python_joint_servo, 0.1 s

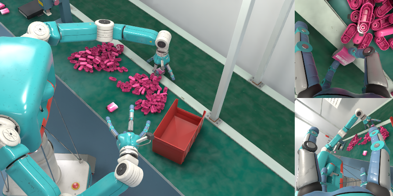R joints 51 46 -4 89 131 -80 141, 488 -196 338, -7 99 -7, -17 -8 -98, 126, tips 0 -73 123, 72 0 123, 0 72 123, -72 0 123. L joints 70 42 -48 46 -111 92 -118, 620 365 23, 0 0 -100, -67 -74 0, 31, tips 0 21 121, 90 0 114, 0 -23 122, -88 0 115. Torso joints 330. Camera 539 -938 1376, 1 64 -77, 100 2 3
right.servo_j([0.886, 0.810, -0.078, 1.552, 2.281, -1.394, 2.460])
right.gripper.move(0.126)
right.move_thumb(0.000, -0.073, 0.123)
right.move_index(0.072, 0.000, 0.123)
right.move_middle(0.000, 0.072, 0.123)
right.move_ring(-0.072, 0.000, 0.123)
left.servo_j([1.224, 0.726, -0.834, 0.807, -1.937, 1.600, -2.063])
left.gripper.move(0.031)
left.move_thumb(0.000, 0.021, 0.121)
left.move_index(0.090, 0.000, 0.114)
left.move_middle(0.000, -0.023, 0.122)
left.move_ring(-0.088, 0.000, 0.115)
torso.move(0.330)

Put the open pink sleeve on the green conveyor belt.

left.servo_j([1.223, 0.726, -0.834, 0.807, -1.936, 1.601, -2.063])
left.gripper.move(0.016)
left.move_thumb(0.000, 0.001, 0.111)
left.move_index(0.084, 0.000, 0.118)
left.move_middle(0.000, 0.008, 0.103)
left.move_ring(-0.083, 0.000, 0.118)
